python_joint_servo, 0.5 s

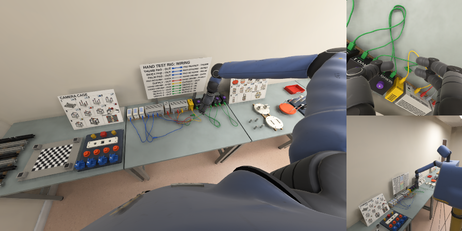R joints 88 57 -111 102 -68 -6 8, 704 -422 129, 1 0 -100, -60 80 -1, 50, tips 0 -36 161, 15 36 165, -15 36 165. Torso joints 873. Base. Head -12 52. Camera 130 -24 881, 60 -12 -79, -21 -98 0
arm.servo_j([1.538, 0.987, -1.939, 1.782, -1.182, -0.113, 0.136])
arm.gripper.move(0.050)
arm.move_thumb(0.000, -0.036, 0.161)
arm.move_index(0.015, 0.036, 0.165)
arm.move_middle(-0.015, 0.036, 0.165)
torso.move(0.873)
base.move(0.000, 0.000, 0.000)
head.move(-0.208, 0.907)

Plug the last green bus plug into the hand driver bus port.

arm.servo_j([1.583, 0.957, -1.995, 1.855, -1.167, -0.115, -0.131])
arm.gripper.move(0.070)
arm.move_thumb(0.000, -0.049, 0.174)
arm.move_index(0.015, 0.047, 0.176)
arm.move_middle(-0.015, 0.047, 0.175)
torso.move(0.863)
